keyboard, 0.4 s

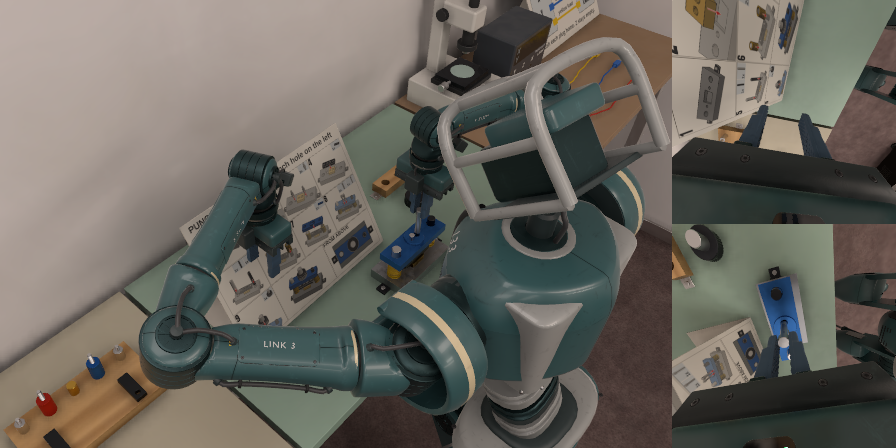R 181 900 934, 0 100 -1, 74 -1 -67, 15. L -121 834 730, 0 100 1, 74 1 -67, 44. Base. Camera 1066, 1 71 70, 100 -1 0

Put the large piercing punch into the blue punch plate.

R> f8 s1 x15
